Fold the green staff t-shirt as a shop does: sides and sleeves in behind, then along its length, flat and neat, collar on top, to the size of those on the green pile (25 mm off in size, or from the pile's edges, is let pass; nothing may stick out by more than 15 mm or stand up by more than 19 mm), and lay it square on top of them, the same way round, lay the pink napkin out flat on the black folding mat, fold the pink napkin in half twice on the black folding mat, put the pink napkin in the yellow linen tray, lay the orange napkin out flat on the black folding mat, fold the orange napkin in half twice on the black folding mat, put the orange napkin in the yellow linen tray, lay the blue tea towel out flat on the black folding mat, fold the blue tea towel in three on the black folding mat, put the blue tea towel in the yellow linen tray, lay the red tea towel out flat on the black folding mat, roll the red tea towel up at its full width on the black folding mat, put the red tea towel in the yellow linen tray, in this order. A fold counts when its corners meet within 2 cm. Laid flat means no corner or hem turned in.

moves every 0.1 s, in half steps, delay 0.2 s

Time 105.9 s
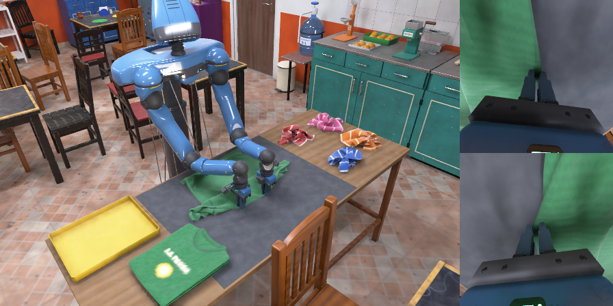C534 R504790567500600500435500576017e442751613 L536790590500600500565500424011e504747661

R500508500500500498496 L502508498500500500496
hold
R500508498500500500503
R500508498500500500495
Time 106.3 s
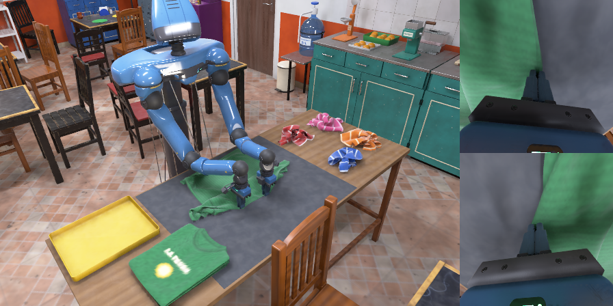C534 R504790567500600500435500576005e442751613 L536790590499600500565501424006e504747661

hold
hold
hold
hold
hold
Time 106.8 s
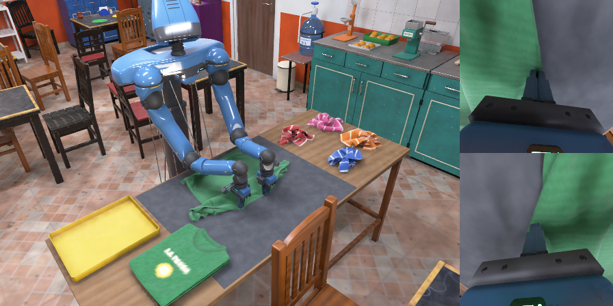C534 R504790567500600500435500576000e442752613 L536790590499600500565501424006e504747661

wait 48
R502502498
R502496498
R500488498
R500482498500500500514 L500508500
R502486498
R504490498498500498527
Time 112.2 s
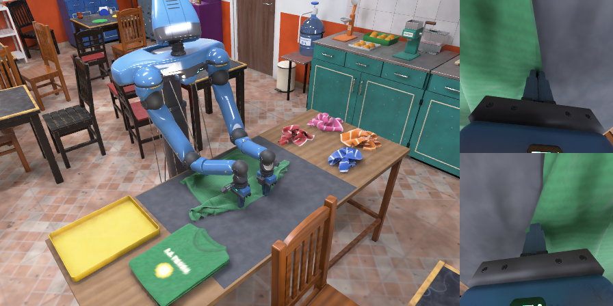C534 R504789567500600500435500576000e442751613 L537790589499600500565501424006e504747661

R502494498
R502494498498500498540
R502496498498500498500
R502498498
